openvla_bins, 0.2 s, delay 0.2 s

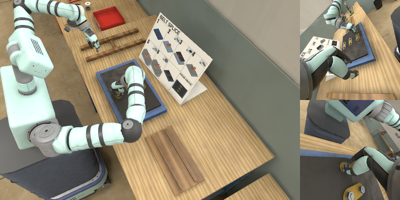R -164 -28 1188, 0 55 83, -96 -24 15, 4, tips 13 28 105, 13 53 105, 6 37 60. L -303 -280 1251, 0 56 83, -78 -51 35, 17, tips 13 -19 104, 13 -61 105, 5 -37 62. Base. Camera 1887, 0 -55 -83

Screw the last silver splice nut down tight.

129 129 128 127 169 189 0 128 128 128 128 128 128 128 128 128 128 128 128 128 128 128 55 128 128 128 128 128 128 128 128 128 128 128 128
